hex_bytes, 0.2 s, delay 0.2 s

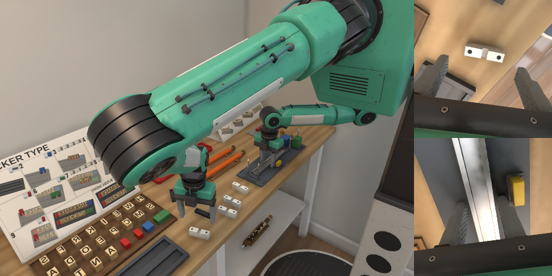R 223 671 968, 1 100 1, 74 0 -68, 39. L -58 612 613, 0 100 0, 95 0 -30, 86. Base. Camera 694, -2 49 87, 100 5 0

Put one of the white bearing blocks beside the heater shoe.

80A7FC73A800800800A5D7E881E91C8007E685537D800800800
